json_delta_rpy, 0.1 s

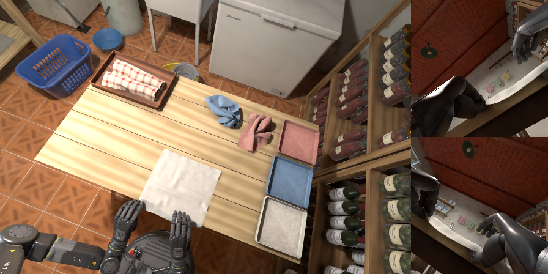R 376 -17 16, 89 32 -32, 30 10 95, 46, tips 15 16 124, 21 77 125, 4 77 125, -12 78 122, -28 80 110. L 369 137 10, 95 0 -31, -31 1 -95, 0, tips 13 -38 126, 20 -50 125, 4 -47 126, -12 -47 122, -28 -49 109. Base. Camera 385 -48 858, 39 5 -92, 34 -93 9

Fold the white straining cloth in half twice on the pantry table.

{"right": {"position": {"x": -0.9, "y": -3.0, "z": -0.1}, "rotation": {"roll": 0.3, "pitch": -0.3, "yaw": -0.9}, "grip": 0.44}}
